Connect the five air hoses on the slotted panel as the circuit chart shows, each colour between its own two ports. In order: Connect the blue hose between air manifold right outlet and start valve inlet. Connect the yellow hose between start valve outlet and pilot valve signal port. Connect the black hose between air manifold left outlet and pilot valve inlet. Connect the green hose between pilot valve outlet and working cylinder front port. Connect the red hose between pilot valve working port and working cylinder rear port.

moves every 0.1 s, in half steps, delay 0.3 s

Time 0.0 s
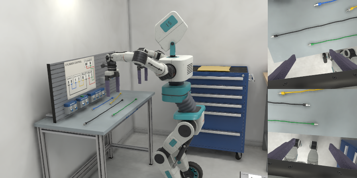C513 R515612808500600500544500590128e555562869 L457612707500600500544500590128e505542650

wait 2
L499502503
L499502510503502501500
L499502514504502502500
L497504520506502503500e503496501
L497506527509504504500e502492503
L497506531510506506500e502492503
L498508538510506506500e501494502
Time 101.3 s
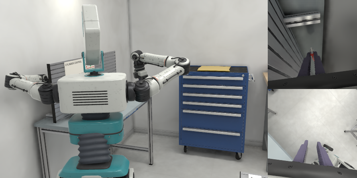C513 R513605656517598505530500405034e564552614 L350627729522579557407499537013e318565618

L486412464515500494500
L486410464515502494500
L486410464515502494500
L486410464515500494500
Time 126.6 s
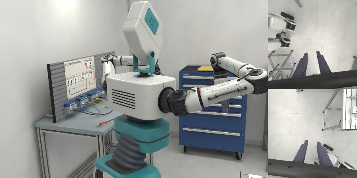C513 R614605568515598491453500412034e620553501 L541612649521598494526500596033e455549676

B571503536
B570502536
B569502535
B567502533
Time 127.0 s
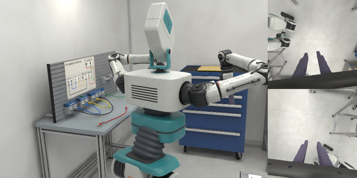C513 R632605599516598493462500408034e648553539 L551612673521598497516500599033e464549694

B565502532
B563502532
B560502531
B557501529
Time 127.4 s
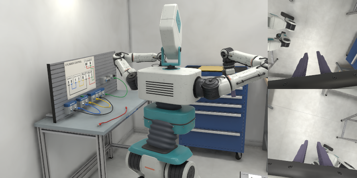C513 R650605640517598495473500404034e670553577 L560612704522598499504500600033e471549711

B555501527
B552501525
R500500500 B548501524
B544501522
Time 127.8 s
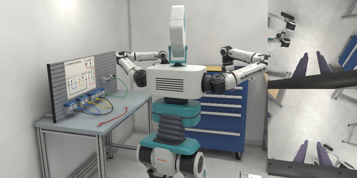C513 R660605673517598497482500402034e686553612 L565612728522598501495500600033e475549727

B540501520
B536501518
R501500497 B533500517
B529500515
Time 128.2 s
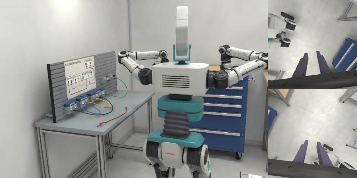C513 R666605700517598498490500401034e696553641 L567612748521598503487500599033e478549740

L502500499 B524500512
B519500509
B515500507
B510500506
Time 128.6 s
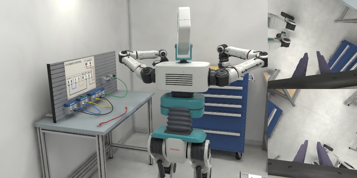C513 R669605719517598499495500400034e703553661 L567612761521598504482500598033e479549749

B506500503
B502500502
B502500505
B503500512
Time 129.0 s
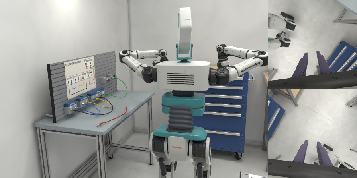C513 R670605728518598499498500400034e705553671 L568612767521598504480500598033e479549753

B506500520
R499500503 L498500501 B509501527
B511501533
B512500540
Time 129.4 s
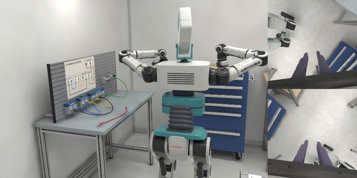C513 R669605730518598500499500400034e705553675 L566612768521598505478500598033e478549752

B514500546
R500500500 B516501552
B517501557
B519501562
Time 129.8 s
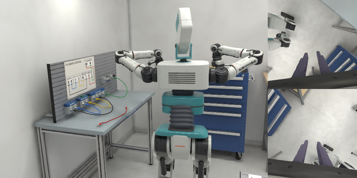C513 R663605744518598501510500400034e704553692 L556612771520598507468500595033e470549746

L499500498 B520501567
R498500501 B521502571
B522502574
B523502577
